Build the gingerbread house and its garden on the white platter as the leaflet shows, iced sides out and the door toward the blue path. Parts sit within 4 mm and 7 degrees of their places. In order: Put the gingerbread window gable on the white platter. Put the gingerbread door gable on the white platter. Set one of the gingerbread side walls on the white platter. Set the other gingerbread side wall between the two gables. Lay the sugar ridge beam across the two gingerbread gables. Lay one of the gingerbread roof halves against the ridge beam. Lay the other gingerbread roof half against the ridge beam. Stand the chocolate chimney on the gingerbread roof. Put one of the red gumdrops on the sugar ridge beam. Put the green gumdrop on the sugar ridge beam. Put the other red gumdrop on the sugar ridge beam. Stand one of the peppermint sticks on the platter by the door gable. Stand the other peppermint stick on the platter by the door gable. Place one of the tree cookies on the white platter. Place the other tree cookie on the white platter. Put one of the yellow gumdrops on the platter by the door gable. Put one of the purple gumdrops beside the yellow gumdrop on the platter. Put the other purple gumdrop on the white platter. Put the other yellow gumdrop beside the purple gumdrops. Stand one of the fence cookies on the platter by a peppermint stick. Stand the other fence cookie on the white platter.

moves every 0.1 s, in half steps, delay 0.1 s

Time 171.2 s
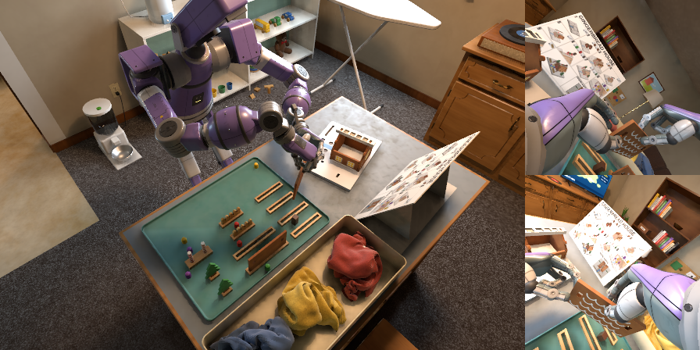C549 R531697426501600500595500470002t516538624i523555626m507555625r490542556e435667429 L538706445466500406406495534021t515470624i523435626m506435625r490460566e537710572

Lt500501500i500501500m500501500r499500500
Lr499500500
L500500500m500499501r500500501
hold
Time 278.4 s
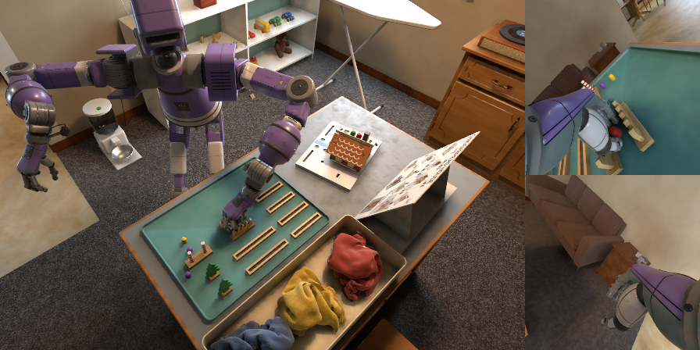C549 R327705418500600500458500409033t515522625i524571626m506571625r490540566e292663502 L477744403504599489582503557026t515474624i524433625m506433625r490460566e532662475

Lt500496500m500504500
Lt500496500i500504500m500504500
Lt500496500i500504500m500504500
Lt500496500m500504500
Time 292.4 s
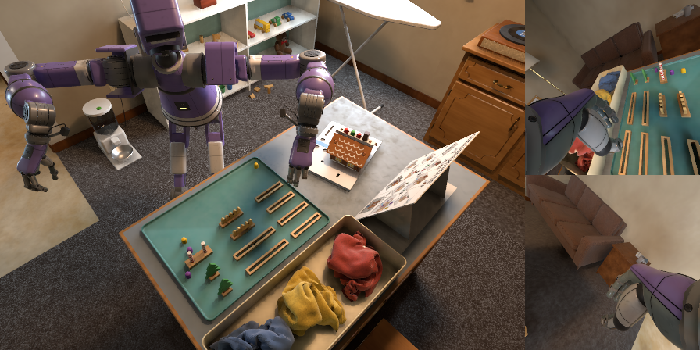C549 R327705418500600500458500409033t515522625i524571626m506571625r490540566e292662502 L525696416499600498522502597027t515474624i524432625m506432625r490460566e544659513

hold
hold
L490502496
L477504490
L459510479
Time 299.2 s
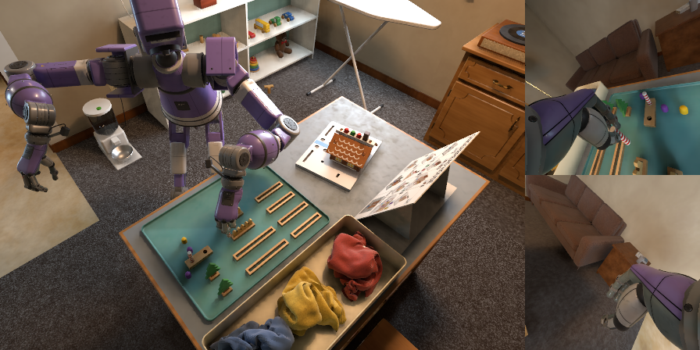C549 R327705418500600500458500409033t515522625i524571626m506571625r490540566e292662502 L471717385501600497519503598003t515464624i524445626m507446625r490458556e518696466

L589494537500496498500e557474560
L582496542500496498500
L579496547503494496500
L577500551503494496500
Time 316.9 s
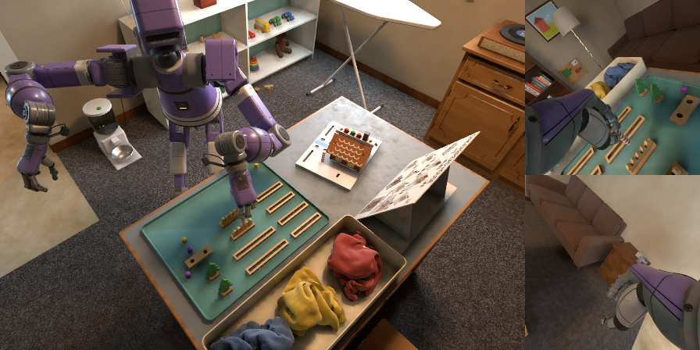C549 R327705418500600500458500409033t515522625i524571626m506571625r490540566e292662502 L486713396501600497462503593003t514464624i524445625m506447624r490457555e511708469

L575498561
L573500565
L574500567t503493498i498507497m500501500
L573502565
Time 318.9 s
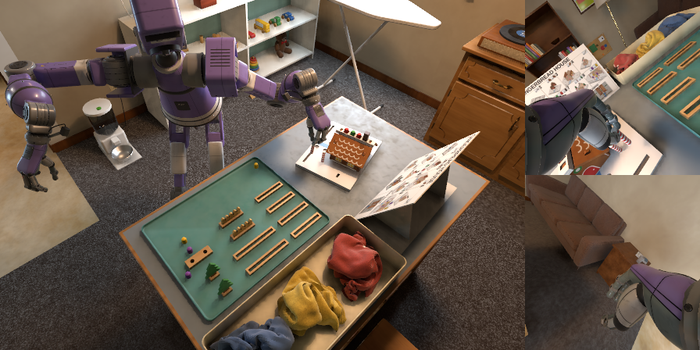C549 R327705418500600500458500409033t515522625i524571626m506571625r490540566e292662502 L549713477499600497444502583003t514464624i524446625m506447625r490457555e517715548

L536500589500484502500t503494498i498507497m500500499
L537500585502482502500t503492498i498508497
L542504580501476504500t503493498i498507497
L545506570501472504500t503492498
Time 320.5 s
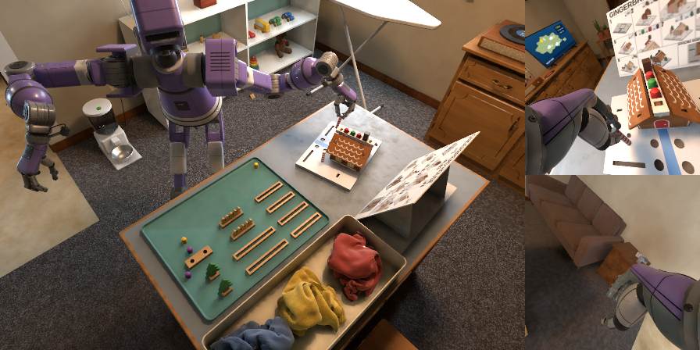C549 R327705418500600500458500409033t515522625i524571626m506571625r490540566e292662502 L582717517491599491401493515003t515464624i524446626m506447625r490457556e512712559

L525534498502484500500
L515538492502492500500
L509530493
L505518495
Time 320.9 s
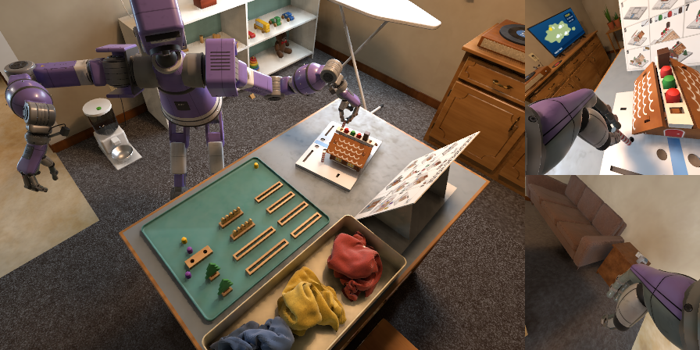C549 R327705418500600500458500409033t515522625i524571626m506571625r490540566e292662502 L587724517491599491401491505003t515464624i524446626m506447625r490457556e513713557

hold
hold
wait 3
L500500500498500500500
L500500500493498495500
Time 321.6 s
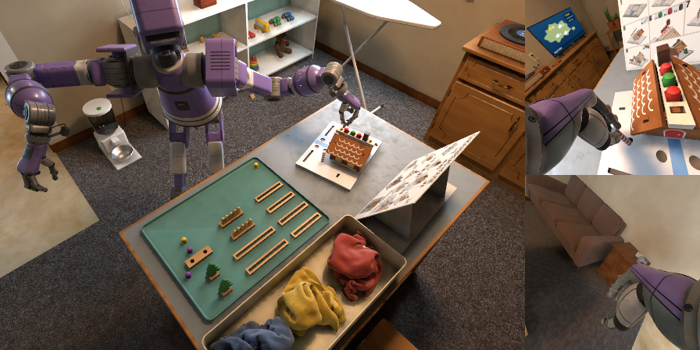C549 R327705418500600500458500409033t515522625i524571626m506571625r490540566e292662502 L587726516491599491400491505003t515464624i524446626m506447625r490457556e512714556

L502500500489498492500t502494498m500501499
L502502500
hold
L500504500
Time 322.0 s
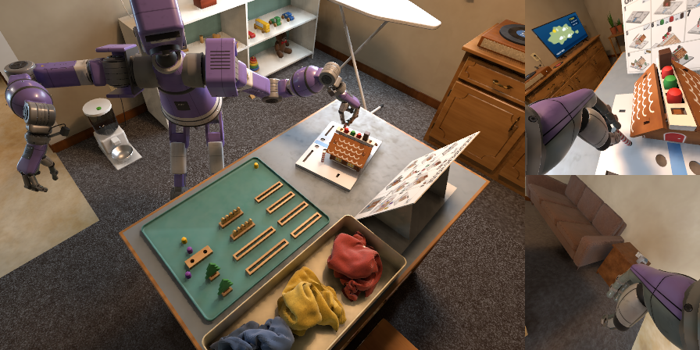C549 R327705418500600500458500409033t515522625i524571626m506571625r490540566e292662502 L588726516494599486400495504003t515464624i524446626m506447625r490457556e510716556

L500506500
hold
L500504500
L500504500
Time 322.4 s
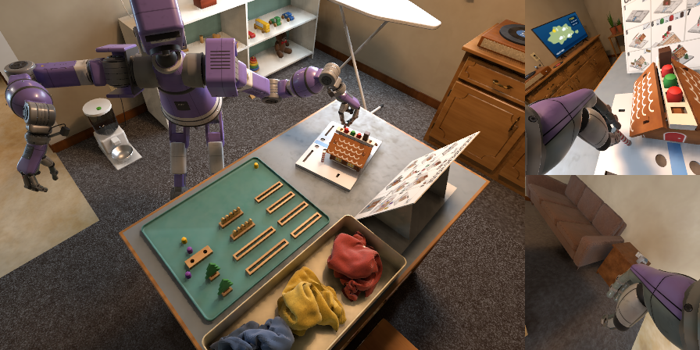C549 R327705418500600500458500409033t515522625i524571626m506571625r490540566e292662502 L588727516495599485400495504003t515464624i524446626m506447625r490457556e510716556

L500504500
hold
L502502500
hold
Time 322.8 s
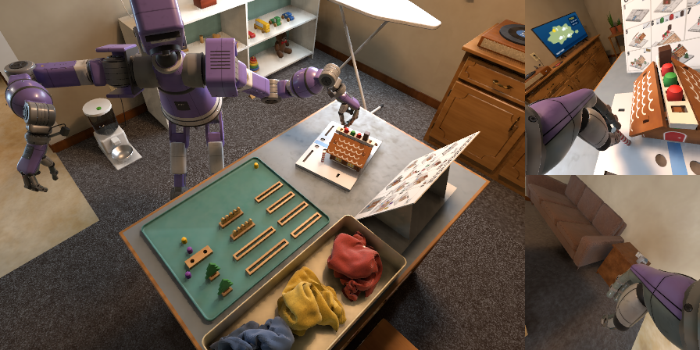C549 R327705418500600500458500409033t515522625i524571626m506571625r490540566e292662502 L588727516495599485400495504003t515464624i524446626m506447625r490457556e509716556

L500502500502500498500
L496500497505500495500
L495500495505500493500
L495500495506500491500
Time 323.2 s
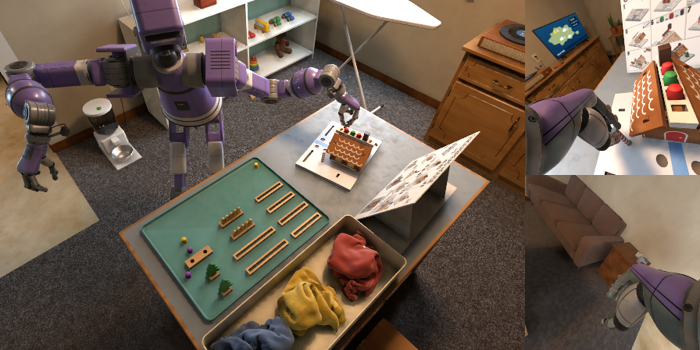C549 R327705418500600500458500409033t515522625i524571626m506571625r490540566e292662502 L588728516496599487400497504003t515464624i524446626m506447625r490457556e509717556

L495502495508500491500
L493502495508500491500
L493502495508500491500
L493504495505500493500
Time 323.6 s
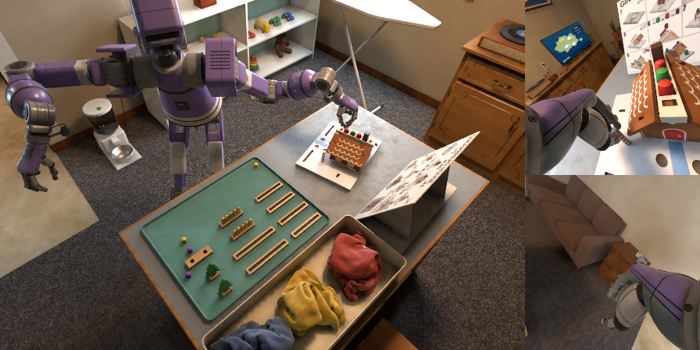C549 R327705418500600500458500409033t515522625i524571626m506571625r490540566e292662502 L587728515503600492400503504003t515464624i524446626m506447625r490457556e507718557

L495504495505500495500
L496504497505500497500
L498506498502500498500
hold
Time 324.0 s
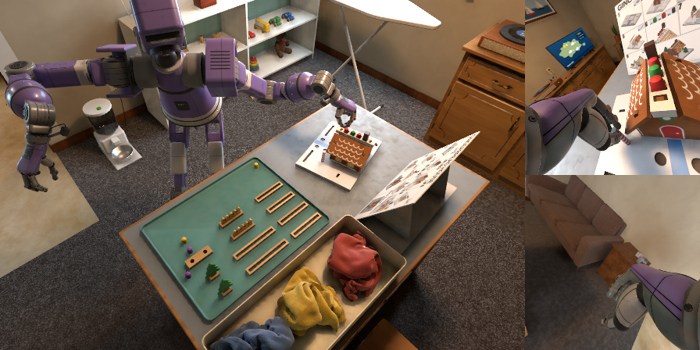C549 R327705418500600500458500409033t515522625i524571626m506571625r490540566e292662502 L586729514507600496400507504003t515464624i524446626m506447625r490457556e505718558

L500504500
L498504500
L498504500
hold
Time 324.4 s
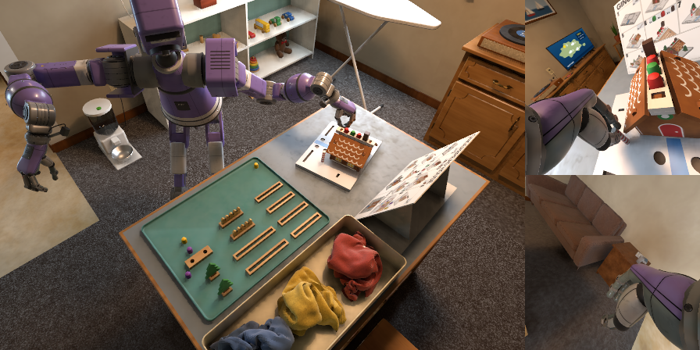C549 R327705418500600500458500409033t515522625i524571626m506571625r490540566e292662502 L585730514507600496400507504003t515464624i524446626m506447625r490457556e505719557

hold
L502502500
L502506500
hold
Lt501495499i498505498
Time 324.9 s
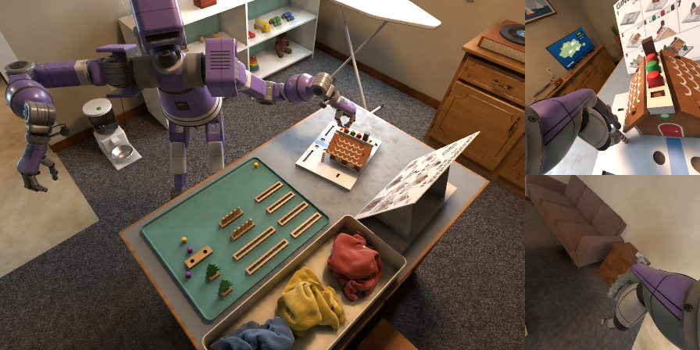C549 R327705418500600500458500409033t515522625i524571626m506571625r490540566e292662502 L586731514507600496400507504003t515464624i524446626m506447625r490457556e504719557

Lt500498500i499502500
Lt500501500i500499500m500499500
Lt501501500i500499500m500498500
Lt501502500i500498500m500497500
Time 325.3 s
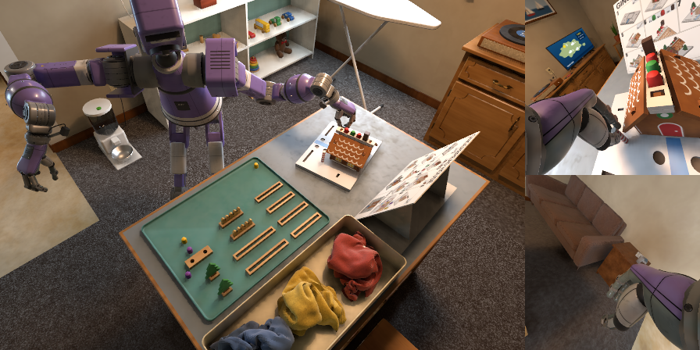C549 R327705418500600500458500409033t515522625i524571626m506571625r490540566e292662502 L586731514507600496400508504005t514465624i524445626m506446625r490457556e504719557

Lt500503500i500498500m500497500
Lt500506500i500493499m500492500r500501501
Lt500507500i500490499m500490500r500502505
Lt500504500i500492500m500492501r500503506
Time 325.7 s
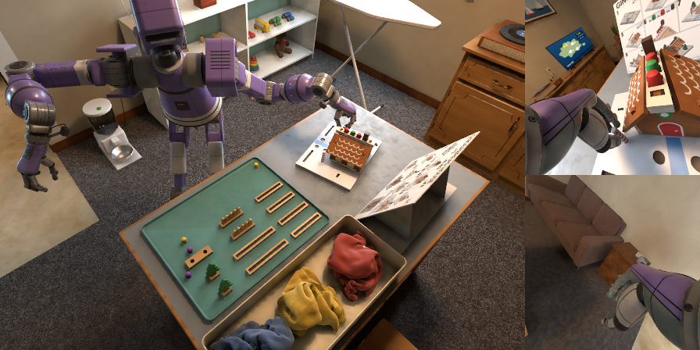C549 R327705418500600500458500409033t515522625i524571626m506571625r490540566e292662502 L586731514507600496400507504014t515470624i524440625m506440624r490457557e504719557

Lt500501500r500502506
Lr500501505
hold
Lr500500502
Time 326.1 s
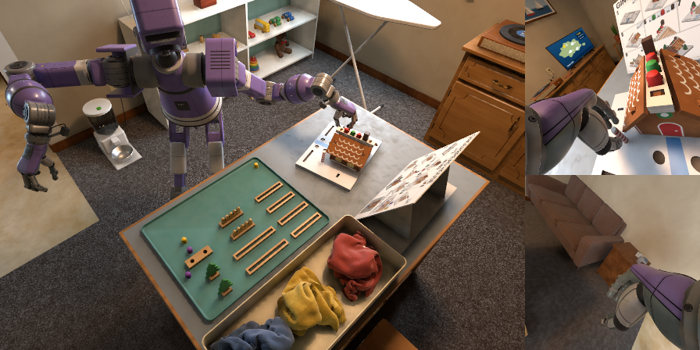C549 R327705418500600500458500409033t515522625i524571626m506571625r490540566e292662502 L586731514507600496400507504023t515472624i524434626m506435625r490460564e504719557

hold
hold
L500488500
L498476502
L492456501500504500500
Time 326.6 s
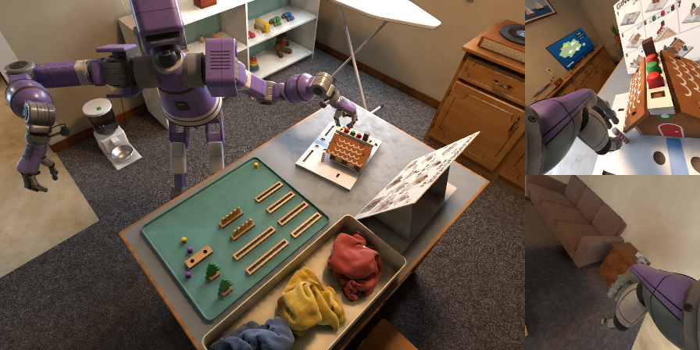C549 R327705418500600500458500409033t515522625i524571626m506571625r490540566e292662502 L586729514507600496400507504023t515472624i524434626m506435625r490460566e505719557

L484446499500510500500t500501500m500499500
L472458496498518502500
L461476490497526504500i499499500
L455486489497530506500
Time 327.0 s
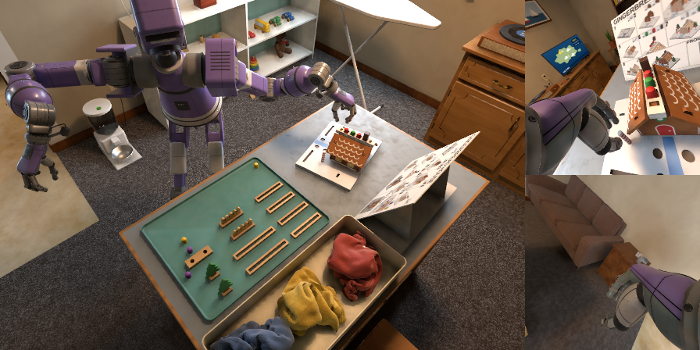C549 R327705418500600500458500409033t515522625i524571626m506571625r490540566e292662502 L581720514506600495401507514024t515473624i524434626m506434625r490460566e507716559

L454486486495532505500m500499500
L456486485495530505500
L456486483495530503500t500501500
L457488479495530503500
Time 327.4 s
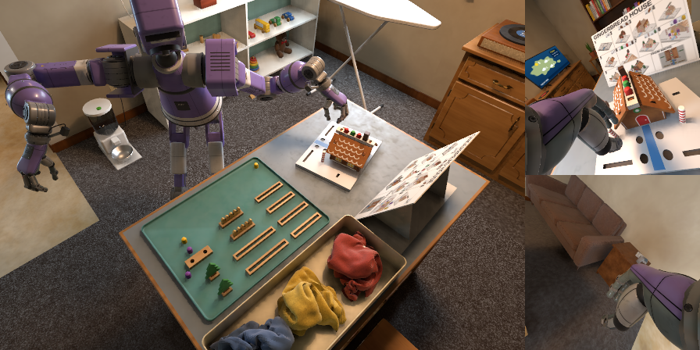C549 R327705418500600500458500409033t515522625i524571626m506571625r490540566e292662502 L571717510502600491407505536025t515473624i523433626m506433625r490460566e504716562

L452490470495532505500i500499500m500499500
L449492455497530506500
L447496439497526506500
L452504419497520504500
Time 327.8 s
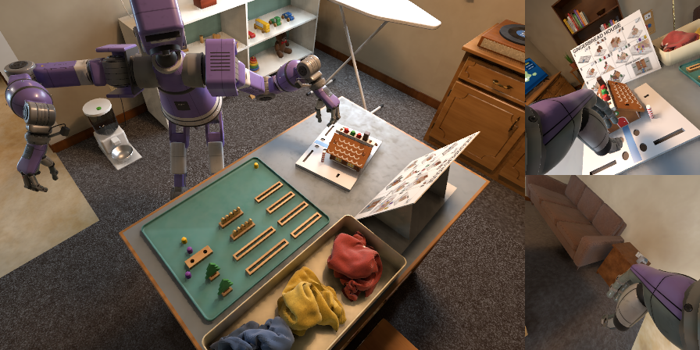C549 R327705418500600500458500409033t515522625i524571626m506571625r490540566e292662502 L562715504497599489415504553027t514474624i523432626m506432625r490460566e503717562

L460510410498514502500
L463512403498510502500
L463512403498508502500
L463512405498508502500
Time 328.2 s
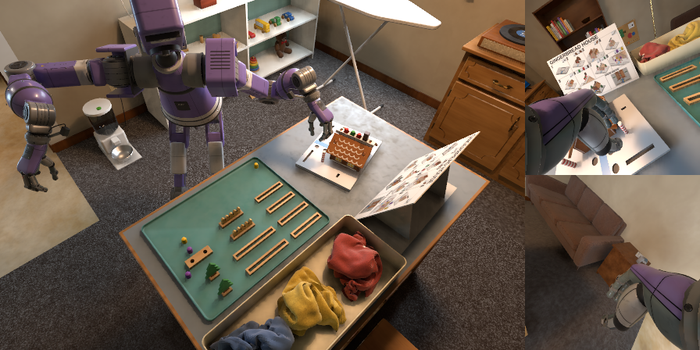C549 R327705418500600500458500409033t515522625i524571626m506571625r490540566e292662502 L552717483494599488423503563027t514474624i523432626m506432625r490460566e508718556

L464514407498508502500
L463514405498510502500
L464512407498510502500
L465512405498510502500
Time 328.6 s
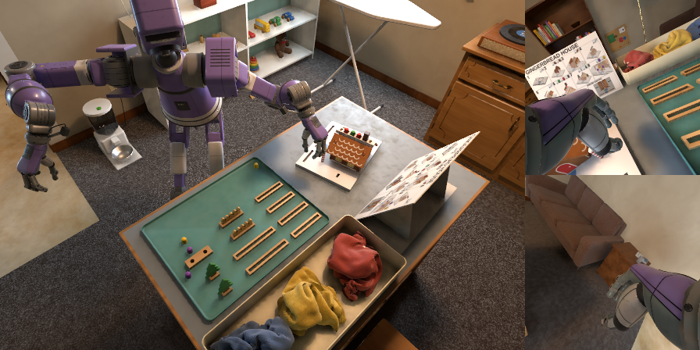C549 R327705418500600500458500409033t515522625i524571626m506571625r490540566e292662502 L544720463492599488427503568027t514474624i523432626m506432625r490460566e516717547

L465512405498508502500
L462510409498508500500
L460508412498506500500
L453506413498506502500
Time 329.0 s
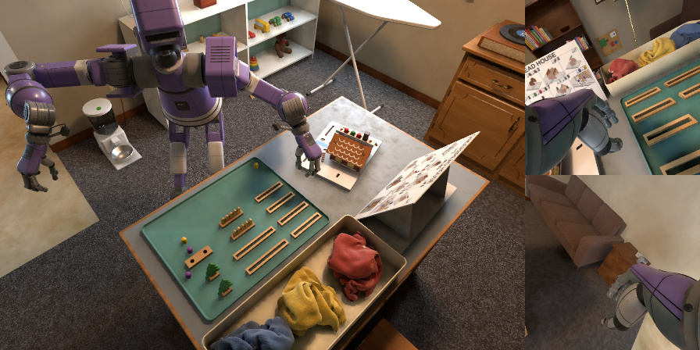C549 R327705418500600500458500409033t515522625i524571626m506571625r490540566e292662502 L536723443491599488431503573027t514474624i523432626m506432625r490460566e524714534

L449504417498506502500
L444502420
L442500422e511486419
L438496423498502502500
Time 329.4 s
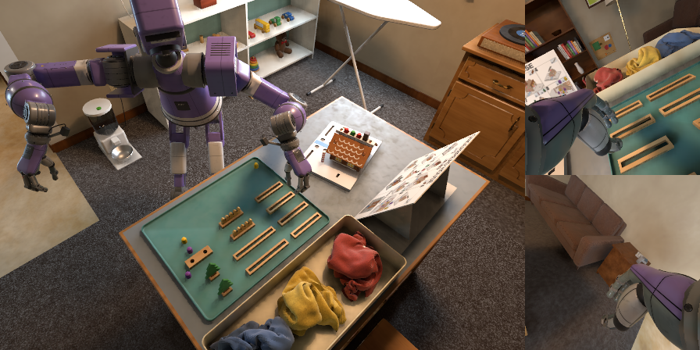C549 R327705418500600500458500409033t515522625i524571626m506571625r490540566e292662502 L525723426490599488433503575027t514474624i523432626m506432625r490460566e530709519

L433492426
L430490430
L427492427
L425492425
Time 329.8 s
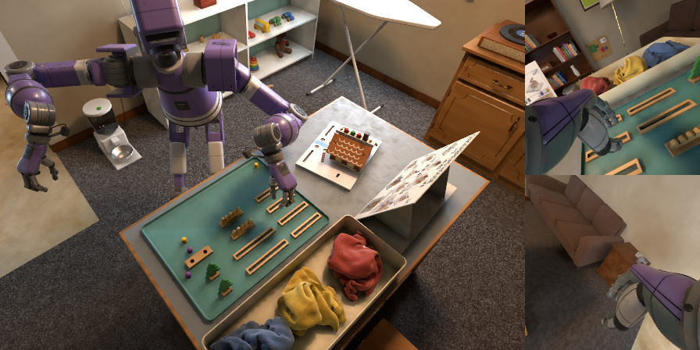C549 R327705418500600500458500409033t515522625i524571626m506571625r490540566e292662502 L511722410490599487434503575027t514474624i523432626m506432625r490460566e529708499

L425492425
L429492428
L431494428
L429494424
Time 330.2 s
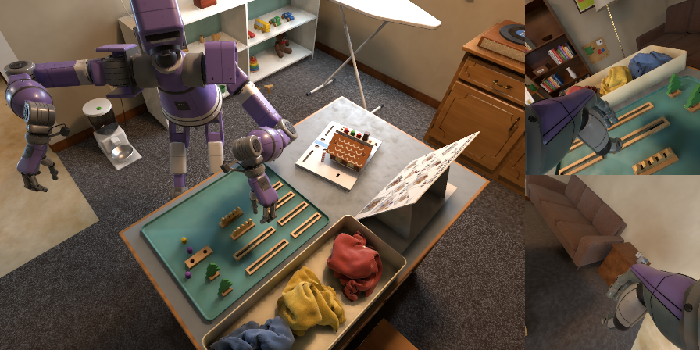C549 R327705418500600500458500409033t515522625i524571626m506571625r490540566e292662502 L497721396489599487434503575027t514474624i523432626m506432625r490460566e517711479

L432492422
L431492424
L433492428
L427494427
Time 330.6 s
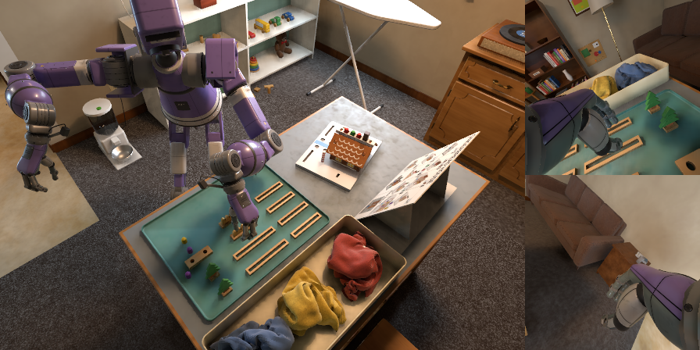C549 R327705418500600500458500409033t515522625i524571626m506571625r490540566e292662502 L480719378489599488434502575027t514474624i523432626m506432625r490460566e503709463

L426496429
L434504434
L445514442
L456526456498500500500
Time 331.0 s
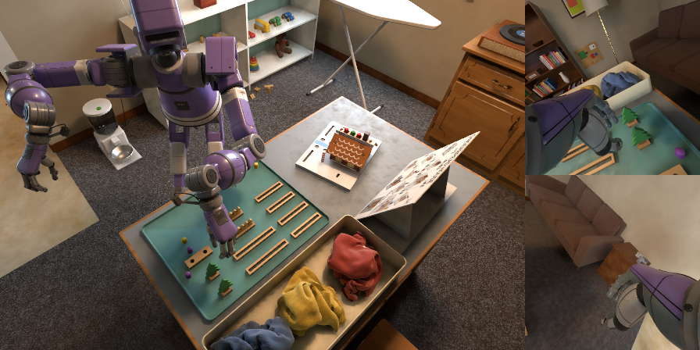C549 R327705418500600500458500409033t515522625i524571626m506571625r490540566e292662502 L466719364489599488434503575027t514474624i523432626m506432625r490460566e488703451

L472530473
L486528486
L493518495
L498510500
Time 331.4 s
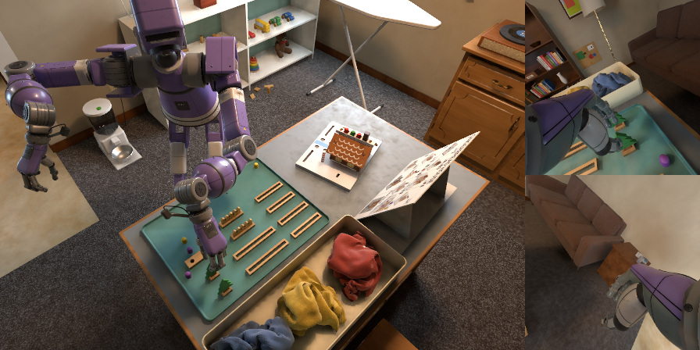C549 R327705418500600500458500409033t515522625i524571626m506571625r490540566e292662502 L460724358490599487434503575027t514474624i523432626m506432625r490460566e480701448

hold
hold
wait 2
L500504500
L502510500
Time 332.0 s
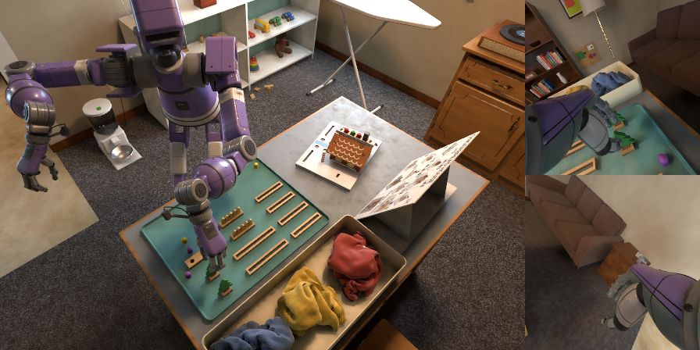C549 R327705418500600500458500409033t515522625i524571626m506571625r490540566e292662502 L460725358490599487434503575027t514474624i523432626m506432625r490460566e480702449

L504518501500500502500
L504522499
L504522499
L502518500
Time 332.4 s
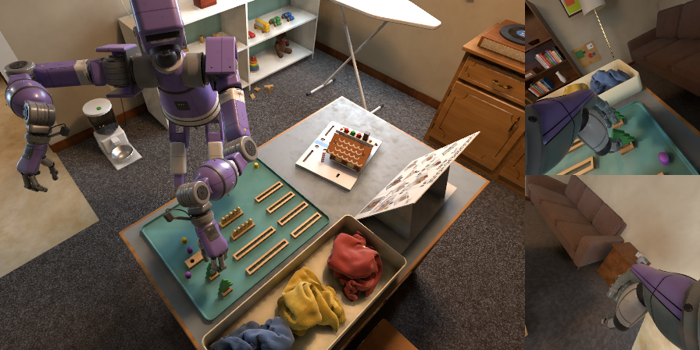C549 R327705418500600500458500409033t515522625i524571626m506571625r490540566e292662502 L461728358489598487434503575027t514474624i523432626m506432625r490460566e480703450

L502514500
L500508500
hold
hold
